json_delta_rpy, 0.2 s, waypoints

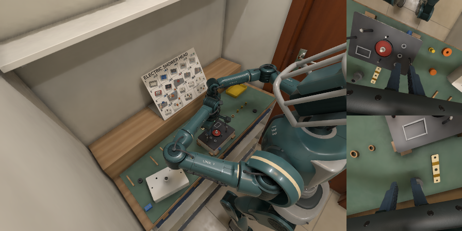R 524 -93 109, -1 0 -100, 7 100 0, 28. L 396 77 163, 0 -1 -100, -17 99 -1, 16. Base. Camera 48 534 936, 56 -38 -74, -66 -74 -13

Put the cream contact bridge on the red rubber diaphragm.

{"right": {"position": {"x": 13.7, "y": 59.7, "z": -28.0}, "rotation": {"roll": 0.1, "pitch": -0.3, "yaw": 0.0}}, "left": {"position": {"x": -3.2, "y": 68.0, "z": -11.2}, "rotation": {"roll": 0.2, "pitch": 0.2, "yaw": 10.0}}, "base": {"forward": -0.1, "left": 0.1, "turn_left": 0.0}}
